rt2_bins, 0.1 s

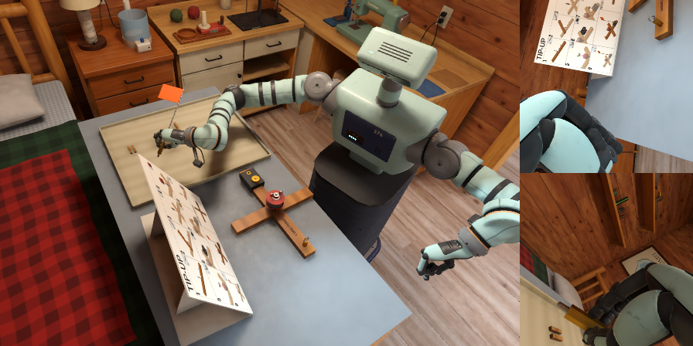R 609 -464 129, 11 -61 -78, 56 -61 56, 7, tips 13 25 105, 20 45 105, 6 46 105. L 469 367 203, 26 22 -94, -64 77 0, 0, tips 18 -37 68, 15 -40 105, 5 -37 63. Base. Camera 1023 298 913, -52 -43 -74, -69 72 7

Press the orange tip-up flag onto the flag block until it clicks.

0 126 143 131 121 138 141 255 128 128 128 128 128 128 128 128 128 128 128 128 128 128 128 255 128 128 128 128 128 128 128 128 128 128 128 128
